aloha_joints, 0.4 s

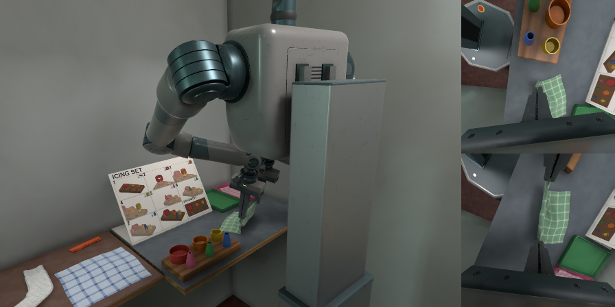R joints -3 28 -15 121 25 -95 91, 439 -277 96, 21 6 -97, 87 43 22, 2. L joints 63 -5 -116 103 46 -82 57, 368 -128 96, 22 0 -98, 88 44 20, 2. Torso joints 942. Base. Camera -494 591 658, 76 -59 -26, -61 -79 -2
[1.092, -0.096, -2.030, 1.789, 0.800, -1.431, 0.994, 0.02, -0.049, 0.481, -0.266, 2.111, 0.429, -1.664, 1.586, 0.02, 0.942, 0.000, 0.000, 0.000]

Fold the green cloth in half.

[1.268, -0.129, -2.065, 1.899, 0.753, -1.587, 0.954, 0.00, -0.068, 0.437, -0.169, 2.279, 0.349, -1.604, 1.709, 0.00, 0.942, 0.000, 0.000, 0.000]
